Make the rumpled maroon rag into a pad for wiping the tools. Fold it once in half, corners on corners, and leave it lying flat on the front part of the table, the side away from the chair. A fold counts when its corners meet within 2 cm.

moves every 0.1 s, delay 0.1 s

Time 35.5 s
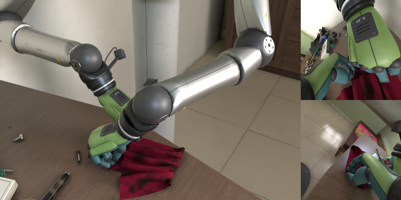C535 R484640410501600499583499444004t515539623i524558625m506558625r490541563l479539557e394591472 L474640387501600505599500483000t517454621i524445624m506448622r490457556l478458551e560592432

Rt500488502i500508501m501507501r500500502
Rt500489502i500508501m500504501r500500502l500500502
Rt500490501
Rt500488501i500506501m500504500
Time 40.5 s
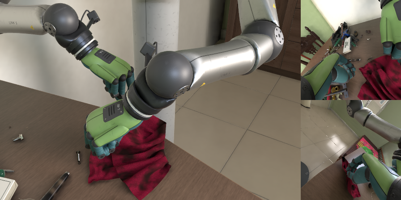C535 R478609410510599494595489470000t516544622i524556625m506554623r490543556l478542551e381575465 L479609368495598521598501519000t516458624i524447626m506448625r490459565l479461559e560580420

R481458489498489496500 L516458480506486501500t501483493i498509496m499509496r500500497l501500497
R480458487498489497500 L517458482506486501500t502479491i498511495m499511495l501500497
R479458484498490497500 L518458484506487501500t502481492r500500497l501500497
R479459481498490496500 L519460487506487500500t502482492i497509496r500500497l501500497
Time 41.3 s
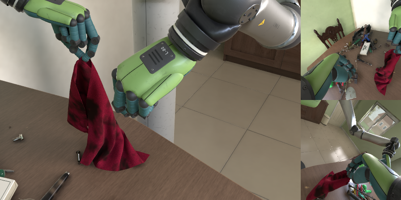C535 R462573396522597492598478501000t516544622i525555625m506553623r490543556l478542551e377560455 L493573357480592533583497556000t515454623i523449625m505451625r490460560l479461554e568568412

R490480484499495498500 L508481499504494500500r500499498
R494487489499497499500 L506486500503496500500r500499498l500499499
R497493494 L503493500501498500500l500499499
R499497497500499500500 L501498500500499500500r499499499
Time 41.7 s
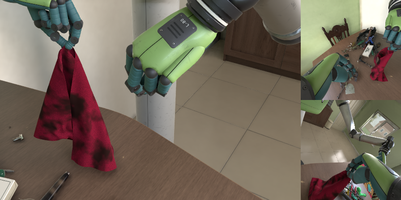C535 R458566390525597492597476508000t516544622i525555625m506553623r490543556l478542551e379558451 L496565357478591536578495562000t515454623i523449625m505451625r490458557l479460552e569565411

Lr499499499l500499499
R500501500
Lr500499499
Ll500499500
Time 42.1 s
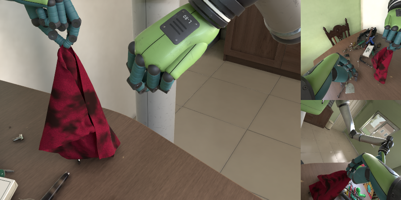C535 R458565390525597492597476509000t516544622i525555625m506553623r490543556l478542551e379558450 L496565357477591536578495563000t515454623i523449625m505451625r490457556l478459551e569565411

hold
hold
hold
hold
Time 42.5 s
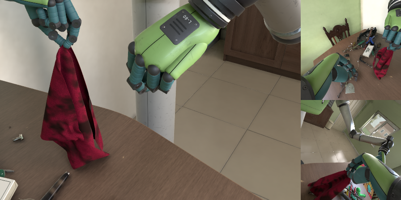C535 R458565390525597492597476509000t516544622i525555625m506553623r490543556l478542551e379558450 L496565357477591536578495563000t515454623i523449625m505451625r490457556l478458551e569565411

hold
hold
hold
hold
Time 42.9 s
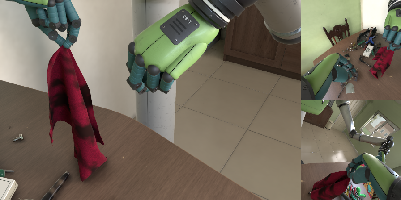C535 R458565390525597492597476509000t516544622i525555625m506553623r490543556l478542551e379558450 L496565357477591536578495563000t515454623i523449625m505451625r490457556l478458551e569565411

hold
hold
hold
hold
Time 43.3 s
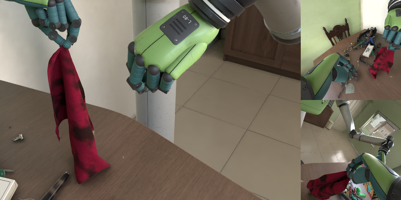C535 R458565390525597492597476509000t516544622i525555625m506553623r490543556l478542551e379558450 L496565357477591536578495563000t515454623i523449625m505451625r490457556l478458551e569565411

hold
hold
hold
hold
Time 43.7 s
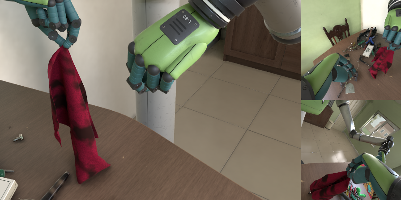C535 R458565390525597492597476509000t516544622i525555625m506553623r490543556l478542551e379558450 L496565357477591536578495563000t515454623i523449625m505451625r490457556l478458551e569565411

hold
hold
hold
hold
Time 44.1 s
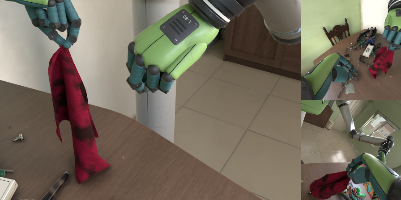C535 R458565390525597492597476509000t516544622i525555625m506553623r490543556l478542551e379558450 L496565357477591536578495563000t515454623i523449625m505451625r490457556l478458551e569565411

hold
hold
hold
hold
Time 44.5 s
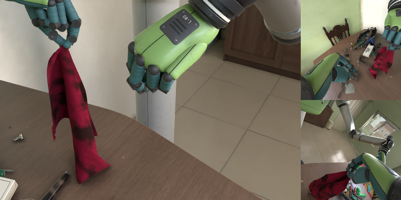C535 R458565390525597492597476509000t516544622i525555625m506553623r490543556l478542551e379558450 L496565357477591536578495563000t515454623i523449625m505451625r490457556l478458551e569565411

hold
hold
hold
hold
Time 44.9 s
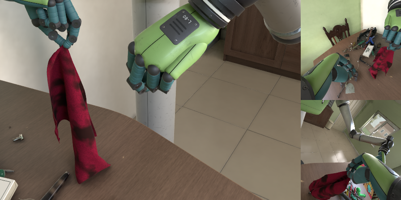C535 R458565390525597492597476509000t516544622i525555625m506553623r490543556l478542551e379558450 L496565357477591536578495563000t515454623i523449625m505451625r490457556l478458551e569565411

hold
hold
hold
hold
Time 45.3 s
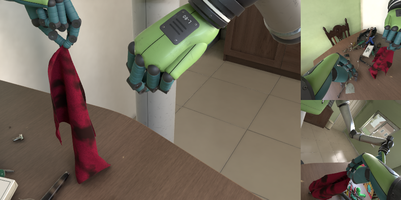C535 R458565390525597492597476509000t516544622i525555625m506553623r490543556l478542551e379558450 L496565357477591536578495563000t515454623i523449625m505451625r490457556l478458551e569565411

hold
hold
hold
hold
hold
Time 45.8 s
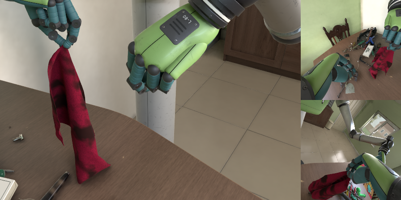C535 R458565390525597492597476509000t516544622i525555625m506553623r490543556l478542551e379558450 L496565357477591536578495563000t515454623i523449625m505451625r490457556l478458551e569565411

hold
hold
hold
hold
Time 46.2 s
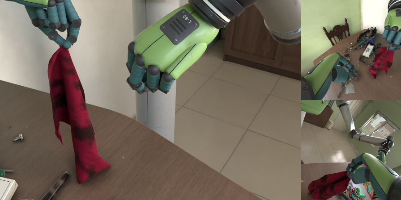C535 R458565390525597492597476509000t516544622i525555625m506553623r490543556l478542551e379558450 L496565357477591536578495563000t515454623i523449625m505451625r490457556l478458551e569565411

hold
hold
hold
hold
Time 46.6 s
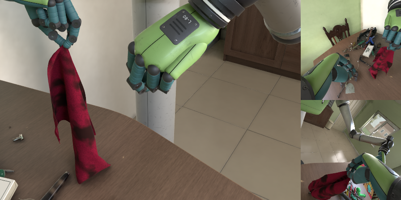C535 R458565390525597492597476509000t516544622i525555625m506553623r490543556l478542551e379558450 L496565357477591536578495563000t515454623i523449625m505451625r490457556l478458551e569565411

hold
hold
hold
hold
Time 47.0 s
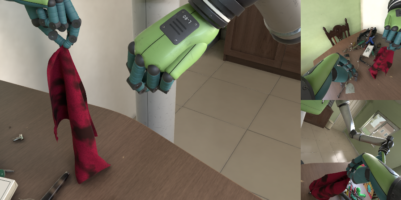C535 R458565390525597492597476509000t516544622i525555625m506553623r490543556l478542551e379558450 L496565357477591536578495563000t515454623i523449625m505451625r490457556l478458551e569565411

hold
hold
hold
hold
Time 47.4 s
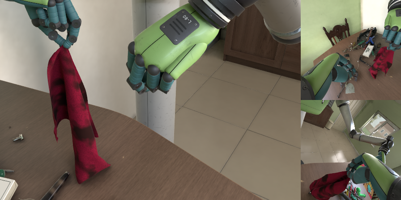C535 R458565390525597492597476509000t516544622i525555625m506553623r490543556l478542551e379558450 L496565357477591536578495563000t515454623i523449625m505451625r490457556l478458551e569565411

hold
hold
hold
hold
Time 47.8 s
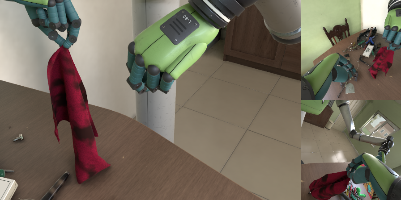C535 R458565390525597492597476509000t516544622i525555625m506553623r490543556l478542551e379558450 L496565357477591536578495563000t515454623i523449625m505451625r490457556l478458551e569565411

hold
hold
hold
hold
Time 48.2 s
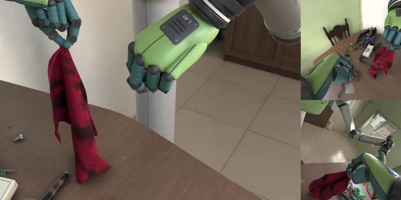C535 R458565390525597492597476509000t516544622i525555625m506553623r490543556l478542551e379558450 L496565357477591536578495563000t515454623i523449625m505451625r490457556l478458551e569565411

hold
hold
hold
hold
L492507501502502501500
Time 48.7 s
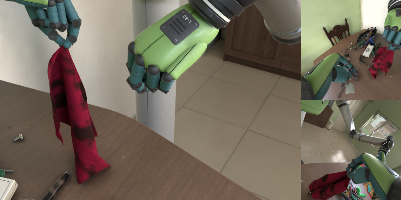C535 R458565390525597492597476509000t516544622i525555625m506553623r490543556l478542551e379558450 L496565357477591536578495563000t515454623i523449625m505451625r490457556l478458551e569565411

L482515502503505502500t502489495i499505498m500503497r500501501l501501501
L472524502504506503500t501504500i501493501m501492500r500502504l501503503e485502499
L465530503505507504500t500518502i501486501m501486501r500502508l501502507e484500499
L462533503506507504500t499520502m501488501r500501506l500501505
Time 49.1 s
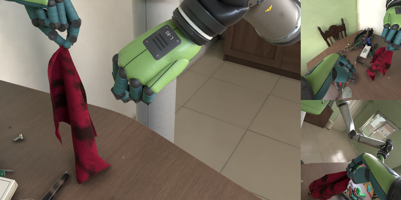C535 R458565390525597492597476509000t516544622i525555625m506553623r490543556l478542551e379558450 L487573358477588542582495556000t516455623i524445626m506447624r490459558l478460553e563566411

R500500500 L461533504506507505500i499489500m500488501l500500503
L462533505505507505500m500493500r500500502l500500502
L463533507505507504500r500500502
L464532512505508504500r500500502
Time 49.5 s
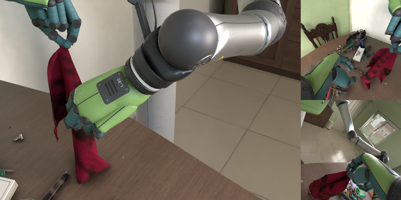C535 R458565390525597492597476509000t516544622i525555625m506553623r490543556l478542551e379558450 L471587360477582552589496546027t515474625i523433626m506433625r490459564l478461558e548567411

L466531517505508504500r500500502l501500501e475497502
L472527518505507504500e483494500
L479522516504507504500e486493499
L485516513504505504500e488494500
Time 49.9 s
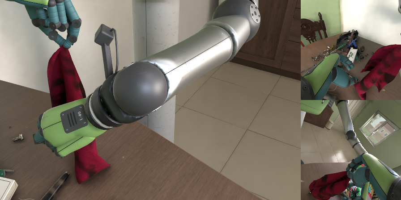C535 R458565390525597492597476509000t516544622i525555625m506553623r490543556l478542551e379558450 L457600367479576561594498535028t515475625i523432626m506432625r490459566l479461559e539565412

L489511510503504503500e490495500
L494505505
hold
hold
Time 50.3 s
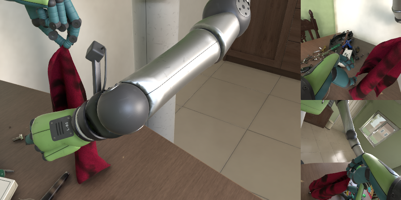C535 R458565390525597492597476509000t516544622i525555625m506553623r490543556l478542551e379558450 L453603371479573565595500530028t515475625i523432626m506432625r490459566l479461559e536563412

L501500500
hold
hold
hold
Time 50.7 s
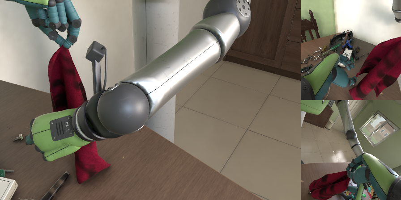C535 R458565390525597492597476509000t516544622i525555625m506553623r490543556l478542551e379558450 L453604371479573565595500530028t515475625i523432626m506432625r490459566l479461559e536563412

hold
hold
hold
hold
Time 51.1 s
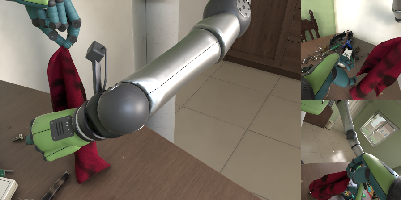C535 R458565390525597492597476509000t516544622i525555625m506553623r490543556l478542551e379558450 L453603371479573565595500530028t515475625i523432626m506432625r490459566l479461559e536563412

hold
hold
hold
hold
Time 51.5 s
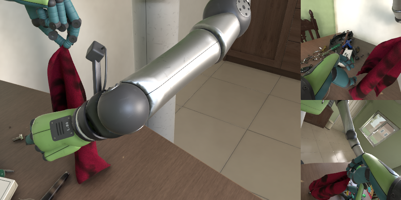C535 R458565390525597492597476509000t516544622i525555625m506553623r490543556l478542551e379558450 L453603371479573565595500530028t515475625i523432626m506432625r490459566l479461559e536563412

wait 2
L497504506
L494508512e507506501
L493510514e509505500
L493510514e508504500
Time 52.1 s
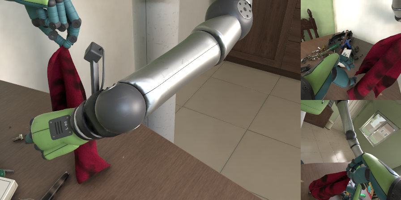C535 R458565390525597492597476509000t516544622i525555625m506553623r490543556l478542551e379558450 L451606375480573565595500530028t515475625i523432626m506432625r490459566l479461559e538565412

L494511514e507505501
L496512512e507504501
L497510510e505503501
L498507507e504502500
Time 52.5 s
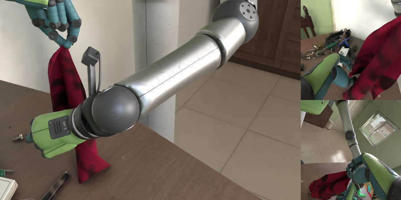C535 R458565390525597492597476509000t516544622i525555625m506553623r490543556l478542551e379558450 L449611380479573565595500530028t515475625i523432626m506432625r490459566l479461559e541567413

L499504503
hold
hold
Lt500496499i500504499m500502500
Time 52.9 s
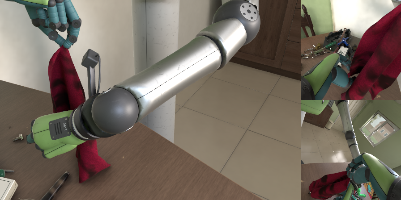C535 R458565390525597492597476509000t516544622i525555625m506553623r490543556l478542551e379558450 L449612381479573565595500530028t515475625i523432626m506432625r490459566l479461559e542567413

Lt501495499i500503499m500501500
Lt501489498i500505499m500504499r500500498l500500499
Lt501500500i500499500m501500500r500501500l500500501
Lt500495499i500502500m500503499r500500499l500500499
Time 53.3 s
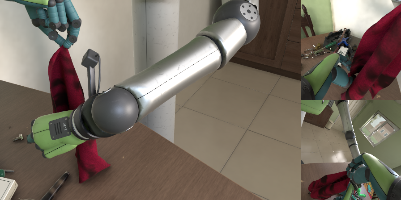C535 R458565390525597492597476509000t516544622i525555625m506553623r490543556l478542551e379558450 L449612381479573565595500530017t516467623i523436625m506435625r490459565l479461559e542567413

Lt499504501i500500501m500501501r500500501l500500501
Lt500498500i500501500m500501500
Lt500502501
Lt500499500i500502500m500502500
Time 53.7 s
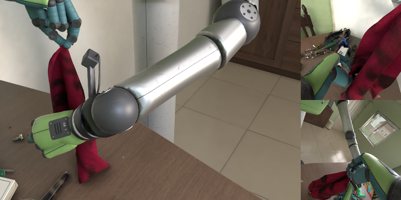C535 R458565390525597492597476509000t516544622i525555625m506553623r490543556l478542551e379558450 L449612381479573565595500530017t515468624i523436625m507436625r490459566l479461560e542567413

Lt501494498i500504499m500504499r500500499l500500499
Lt500499500i500501500m500501500r500501500l500501500
hold
Lt500494498i500502499m500503499r500500499l501500499
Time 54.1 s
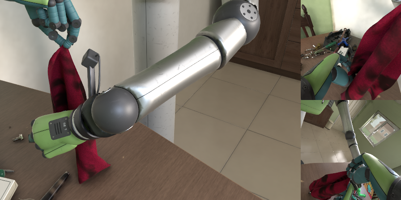C535 R458565390525597492597476509000t516544622i525555625m506553623r490543556l478542551e379558450 L449612381479573565595500530014t515466624i523438625m507437625r490460566l478461559e542567413

Lt500501501i500500501m500501501r500499500l501500500
Lt500498500i500501500m500501500
Lt501493498i500503499m499503499r500500498l500500499
Lt500498500i500503500m500504500r500500501l500500501
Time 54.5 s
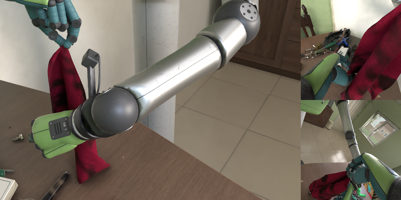C535 R458565390525597492597476509000t516544622i525555625m506553623r490543556l478542551e379558450 L449612381479573565595500530009t516463623i523440625m506439625r490459565l479461559e542567413

Li500503501
Lt499503502m500502501l500500501
Lt500499500i500501500m500501500
Lt501489497i499505498m499505498r500500497l500500498
